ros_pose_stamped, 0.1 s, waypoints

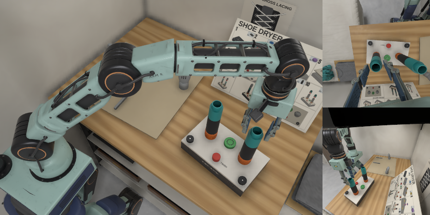R 380 -526 1047, 1 -1 -100, -9 100 -1, 52. Base. Camera -115 -528 1746, 49 33 -81, 52 -86 -4
pose: {position: {x: 0.3797, y: -0.5257, z: 1.0471}, orientation: {x: -0.045, y: 0.999, z: -0.003, w: 0.004}}
gripper: {position: 0.0520}
base: {forward: 0.0000, left: 0.0000, turn_left: 0.000}

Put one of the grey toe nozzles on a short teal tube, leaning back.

pose: {position: {x: 0.3834, y: -0.5143, z: 1.0790}, orientation: {x: -0.045, y: 0.999, z: 0.000, w: 0.000}}
gripper: {position: 0.0514}
base: {forward: 0.0002, left: 0.0005, turn_left: 0.000}
